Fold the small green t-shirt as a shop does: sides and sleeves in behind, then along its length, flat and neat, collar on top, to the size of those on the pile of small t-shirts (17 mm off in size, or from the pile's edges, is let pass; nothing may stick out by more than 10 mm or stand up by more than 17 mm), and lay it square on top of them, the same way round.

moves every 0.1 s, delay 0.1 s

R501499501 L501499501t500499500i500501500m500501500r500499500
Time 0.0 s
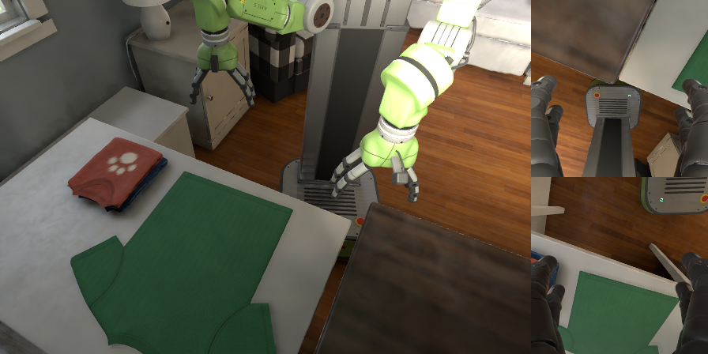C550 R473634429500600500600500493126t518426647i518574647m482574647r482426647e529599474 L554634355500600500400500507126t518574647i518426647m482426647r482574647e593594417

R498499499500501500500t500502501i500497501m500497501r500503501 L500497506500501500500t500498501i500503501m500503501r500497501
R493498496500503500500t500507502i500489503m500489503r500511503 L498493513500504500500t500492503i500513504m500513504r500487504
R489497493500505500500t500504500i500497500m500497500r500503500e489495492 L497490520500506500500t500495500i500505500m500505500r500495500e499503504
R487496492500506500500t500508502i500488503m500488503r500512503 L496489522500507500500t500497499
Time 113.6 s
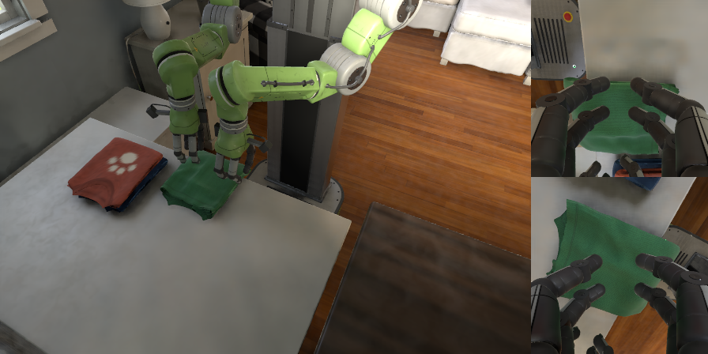C550 R452660405497600494502506600035t519474647i518525647m482525647r482475647e470612483 L483660389497600499454497411020t519518646i518482647m482481647r482518646e548615431

R511494497498482503500t500495500i500505500m500505500r500495500 L523490486
R511495497498481503500t500498500i500502500m500503500r500498500 L523491487498499500500
R511495496499481504500t500495500i500506500m500505500r500494500 L523494488498500499500
R512496496499482505500t500498500i500502500m500502500r500498500 L523495488498500499500
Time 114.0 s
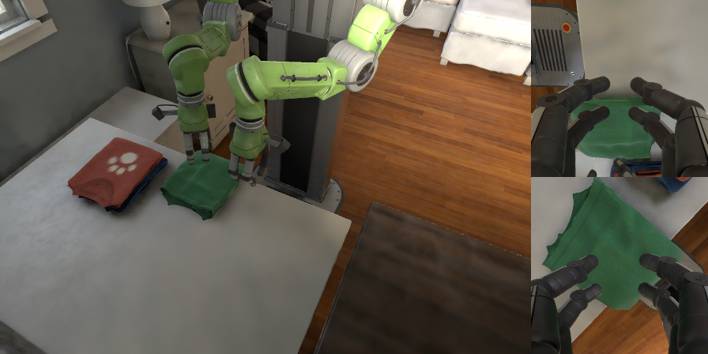C550 R456658404495599490475508596043t519470647i518530647m482530647r482471647e471612484 L492656383496600496455494411020t519518646i518482647m482481647r482518646e552614432

R512497496499482505500t500495500i500506500m500505500r500494500 L522496489498500500500
R512497496498482505500t500498500i500502500m500502500r500498500 L522496489
R513496496498482505500t500494500i500506500m500506500r500494500 L522496489498500500500
R513496496498482505500t500498500i500502500m500503500r500498500 L522496489498500500500
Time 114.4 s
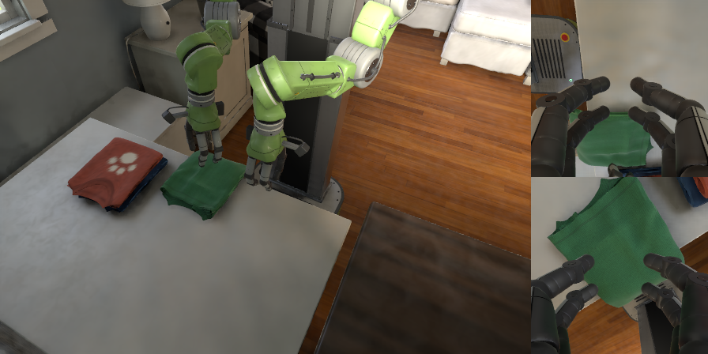C550 R461657401490599487449506586052t519466647i518534647m482534647r482466647e471611485 L501654377496600493455492411020t519518646i518482647m482481647r482518646e555613435

R513497496499483504500t500494500i500506500m500506500r500494500 L522496489
R513497496499483504500t500498500i500502500m500503500r500497500 L521497490499500500500
R513498496499484504500t500495500i500506500m500506500r500494500 L520498490
R513498497499484504500t500498500i500503500m500502500r500498500 L520498490498500500500
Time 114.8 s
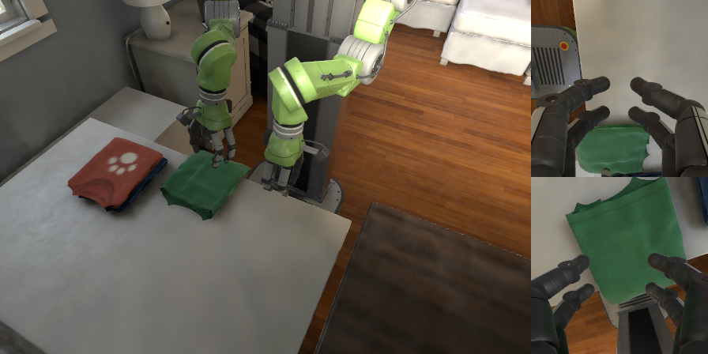C550 R466655399487598482429504570061t519461647i518538647m482538647r482462647e471611485 L510653372495600492455490411020t519518646i518482647m482481647r482518646e557613437

R513498497499485504500t500495500i500505500m500505500r500495500 L520498491
R512498497498486503500 L519498492499500500500
R511499496498487503500 L518498492499500500500
R511499497499487503500t500498500i500503500m500502500r500498500 L517499492
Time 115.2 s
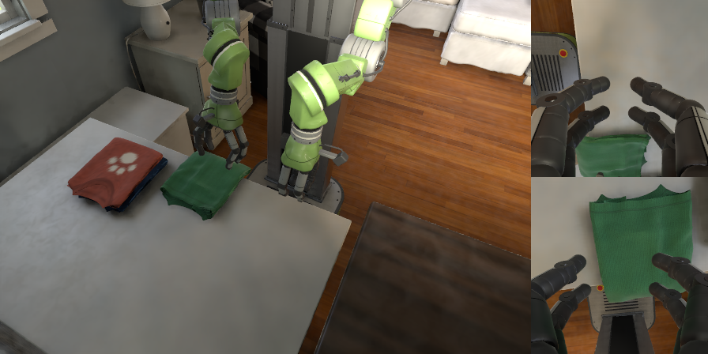C550 R472654397486596478415500552070t519457647i518543647m482543647r482457647e470610486 L519652368495599490455489412020t519518646i518482647m482481647r482518646e558612438

R510499497499488503500t500496500i500505500m500504500r500496500 L516499493499500500500
R510500497499490503500m500504500r500496500 L515499493
R509500497499491502500 L513499494499500500500
R508499498499492502500 L511499495499499500500
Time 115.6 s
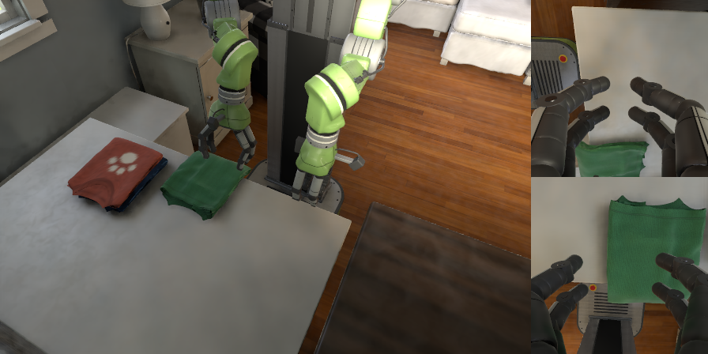C550 R476654396486596474407496537077t519453647i518547647m482546647r482454647e470610486 L525652365494599489455488412020t519518646i518482647m482481647r482518646e558612439

R504499500500495501500 L507500498
L503500500499500500500
R500500501
hold
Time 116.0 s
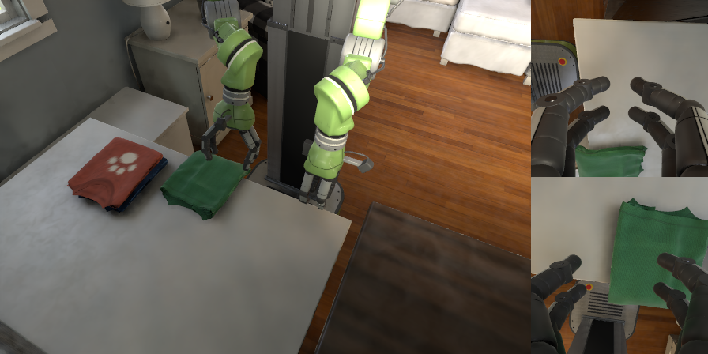C550 R478654395486595473405495530079t519452647i518548647m482548647r482453647e470610485 L529652363494599488455487412020t519518646i518482647m482481647r482518646e558612440

B500499500
B497493500
B493482501
L498498503 B488469503
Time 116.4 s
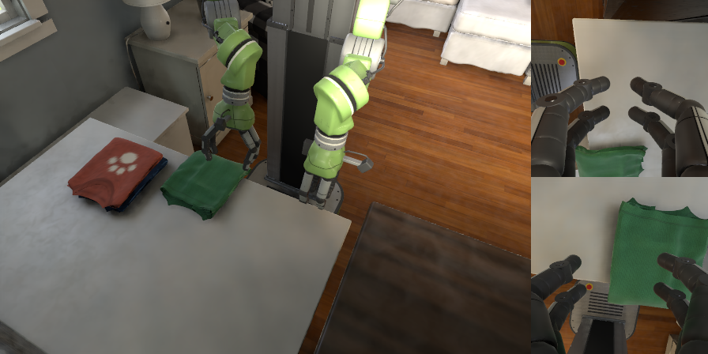C550 R478654395486595473405494530079t519452647i518548647m482548647r482453647e470610486 L528652364494599488455486412020t519518646i518482647m482481647r482518646e558612441

B484457504
B480448504
B478442504
B477441504
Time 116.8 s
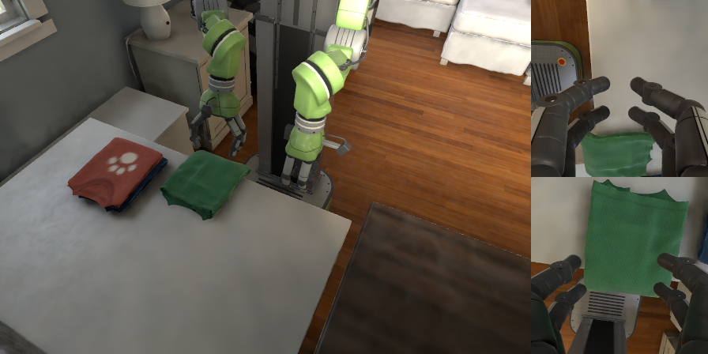C550 R467654409486595473404495529079t519452647i518548647m482548647r482453647e458610500 L517652377494599488456486411020t519518646i518482647m482481647r482518646e547612455

B478442505
B480447505
B483454504
B486464502
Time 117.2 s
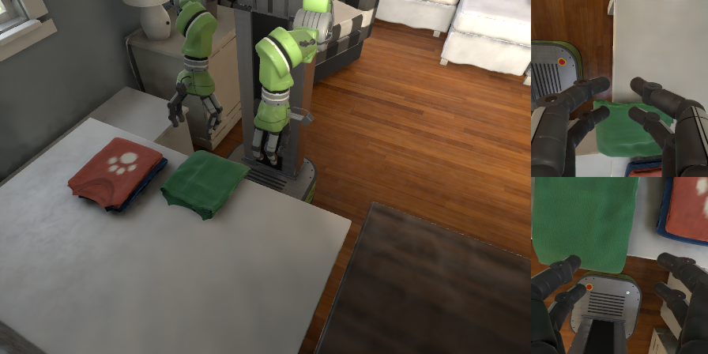C550 R450654428487595472404495528079t519452647i518548647m482548647r482453647e441610518 L501652398494599488457486411020t519518646i518482647m482481647r482518646e530612474

B490476501
B496489501
hold
hold
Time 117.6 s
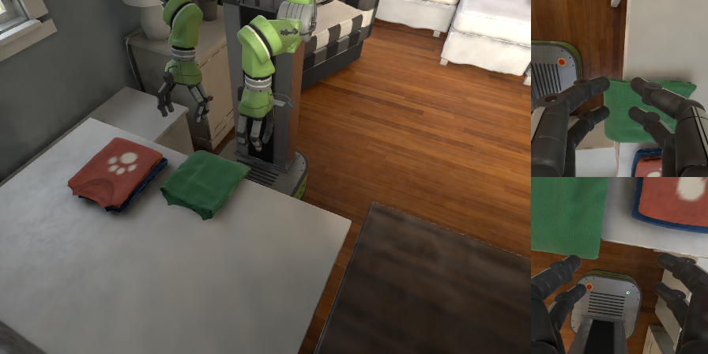C550 R442654437487595472404495527079t519452647i518548647m482548647r482453647e433610527 L494651407495599487457486411020t519518646i518482647m482481647r482518646e522612483

hold
hold
hold
hold
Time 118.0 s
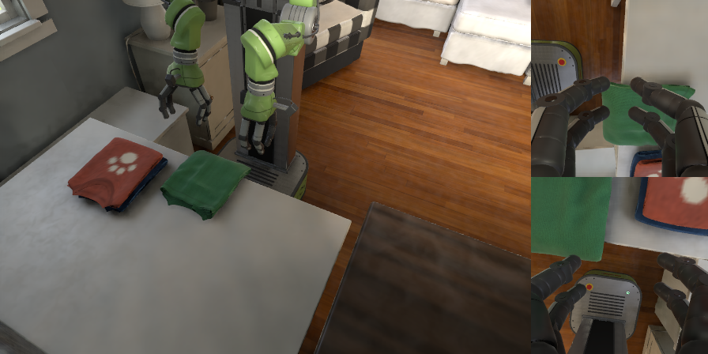C550 R444654435487595473404494527079t519452647i518548647m482548647r482453647e433610526 L495652405494599488458487410020t519518646i518482647m482481647r482518646e522612483

hold
hold
hold
R504501500499498502500 L501500499
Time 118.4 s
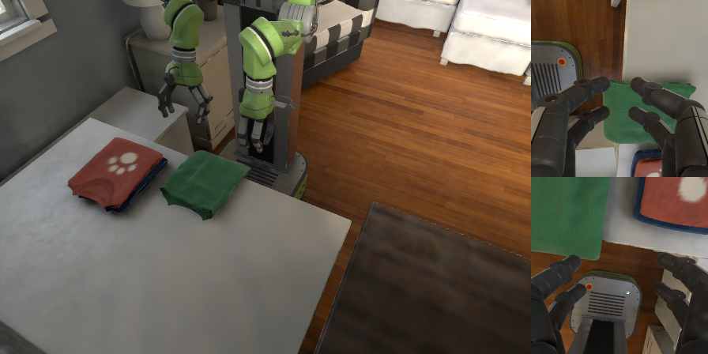C550 R443654436487595472404495527079t519452647i518548647m482548647r482453647e433610526 L494652406494599488457486411020t519518646i518482647m482481647r482518646e522612483

R507501502499496503500 L501499498
R508501502499494504500 L502499498
R509502502498493505500 L502499497
R510503501498493505500 L502499497
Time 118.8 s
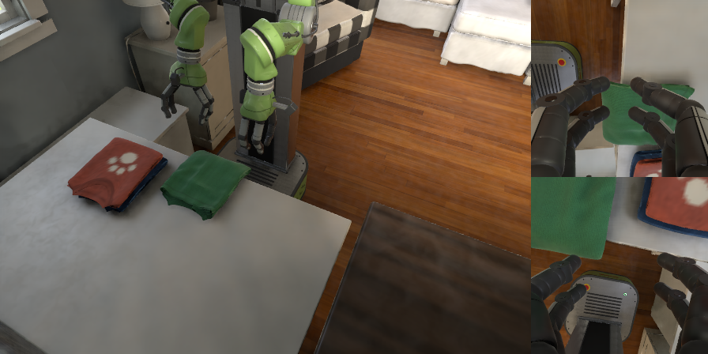C550 R446655436485594471403491522079t519452647i518548647m482548647r482453647e433611527 L495652405494599488457486410020t519518646i518482647m482481647r482518646e522612483

R511503501498493505500 L502499496
R511503501498492506500 L503500496
R512504502498491507500t500502500i500498500m500498500r500502500 L503500496
R512504501498491507500t500505500i500495500m500495500r500505500 L503499496
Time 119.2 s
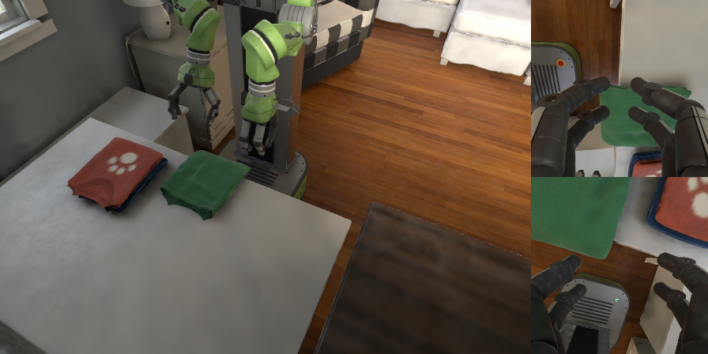C550 R450656436481592466402484512079t519452647i518548647m482548647r482453647e432611527 L496652403494599488457486411020t519518646i518482647m482481647r482518646e522612481

R512505501498491507500t500502500i500498500m500498500r500502500 L503499495
R512506501497490507500t500504500i500495500m500495500r500505500 L503499494500501500500
R513506501497489507500t500499500i500501500m500501500r500499500 L503500494
R513506501497489508500 L503499495
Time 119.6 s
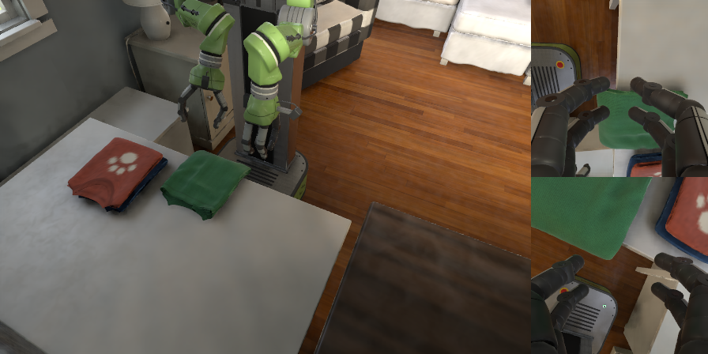C550 R455658436476589460404473499073t519456647i518545647m482544647r482456647e432612527 L497652401494599488457487411020t519518646i518482647m482481647r482518646e521612479

R512506502497489508500 L503499495
R512507501497489508500 L503499494
R511507501497489508500i500499500m500499500r500500499 L504500494
R511508501497489509500t500505500i500493500m500493500r500506500 L504500494
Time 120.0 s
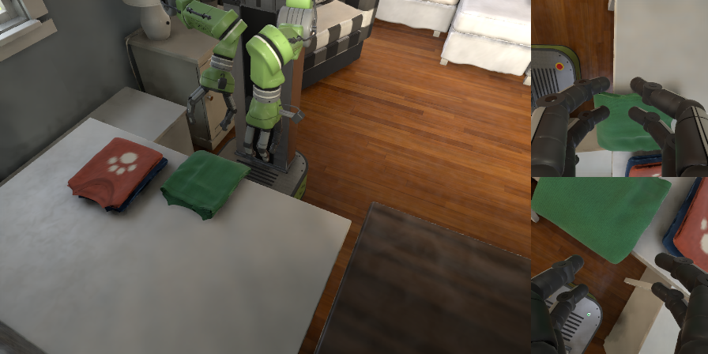C550 R460661436472584452409462485074t519455647i518545647m482545647r482455647e431613528 L498652398494599488457487411020t519518646i518482647m482481647r482518646e520612477

R511508501497488509500t500502500i500498500m500498500r500502500 L503499494
R510508501497488509500t500505500i500493500m500494500r500507500 L503499494
R509508501498489509500t500499500i500502500m500502500r500499500 L504499494499501500500
R509508500498490510500 L504499494
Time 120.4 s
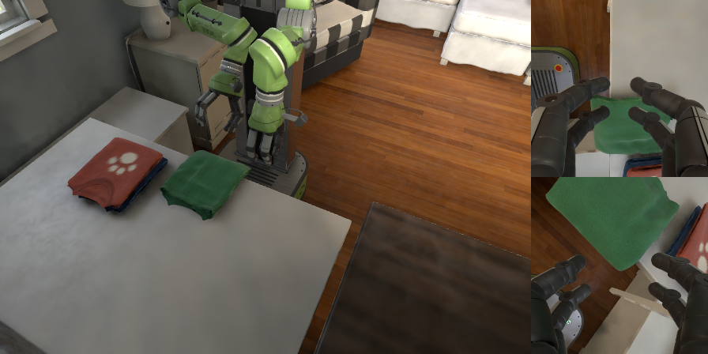C550 R464664436470578444418449473067t519458647i518541647m482541647r482458647e431614528 L500652395494599488457487411020t519518646i518482647m482481647r482518646e520612474

R510508499498491511500t500499500i500501500m500501500r500499500 L503499494
R509509498498491512500t500501500 L503499494500500500500
R509509497498492511500t500503500i500497500m500497500r500503500 L503499494
R508510496499492511500t500503500i500495500m500495500r500505500 L503499494
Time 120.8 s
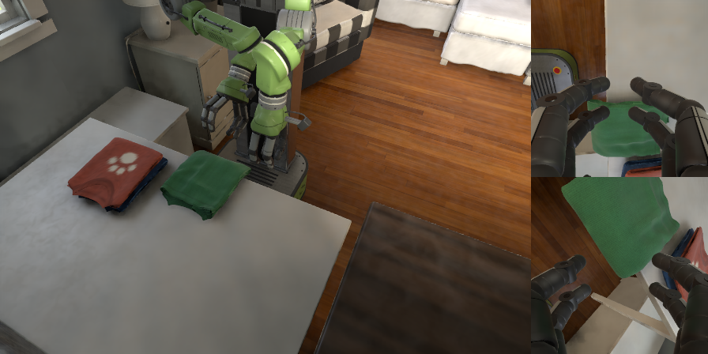C550 R468668435466571438432436464068t519458647i518542647m482542647r482458647e433615525 L501652392494599488456486411020t519518646i518482647m482481647r482518646e520612472

R508509495499492510500t500510499i500485498m500485498r500515498 L503499494
R506509494498492510500t500503500i500496500m500496500r500504500 L503499495
R505510494498492510500t500499500i500502500m500502500r500497500 L503499495
R504509493498493509500r500493501 L503499495
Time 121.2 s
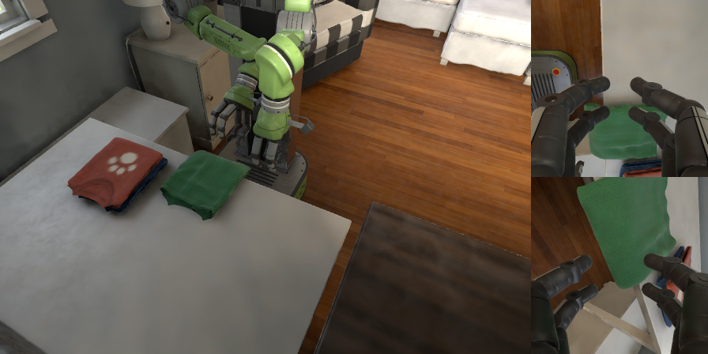C550 R471672432463564433448426458051t519465646i518532646m482532646r482468646e436616523 L503651389494599488456486411020t519518646i518482647m482481647r482518646e519611470

R503509493499493508500 L503499496
R502509494499494508500 L502499496500501500500
R501509494499494508500 L502499496
R500509492499495507500 L502499497
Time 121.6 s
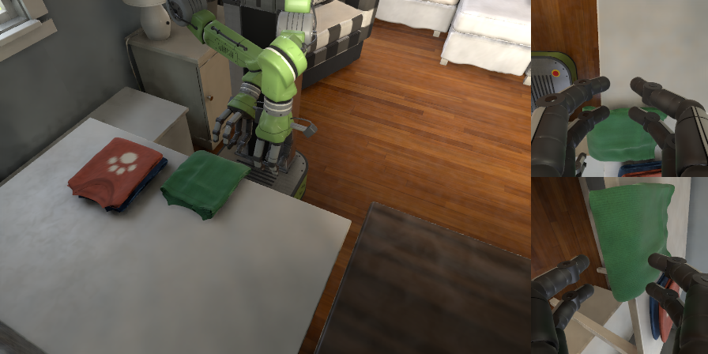C550 R473676429462557428462419455061t519461647i518538646m482538647r482462647e439617520 L504652387494599488455486412020t519518646i518482647m482481647r482518646e519611468

R498509490498495507500 L502499498
R497509488498496506500 L501499498
R496508488499497505500 L501499498
R497505492499498503500
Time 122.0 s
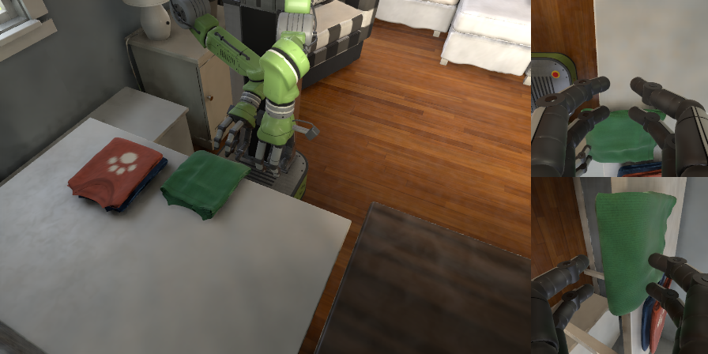C550 R472680424461552424474414455061t519461647i518538646m482538647r482462647e442618518 L505651385493599488455486412020t519518646i518482647m482481647r482518646e519611466

L500500500
hold
hold
hold
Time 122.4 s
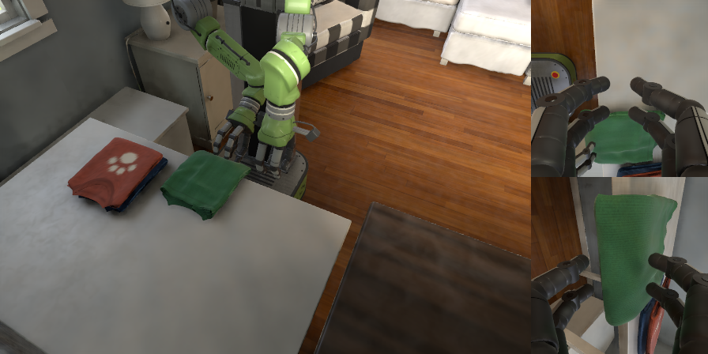C550 R472681422461550423477413455061t519461647i518538646m482538647r482462647e443618516 L505652385494599488455486412020t519518646i518482647m482481647r482518646e519611466

hold
hold
L499498502
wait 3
R498501500t500497500i500504500m500504500r500496500
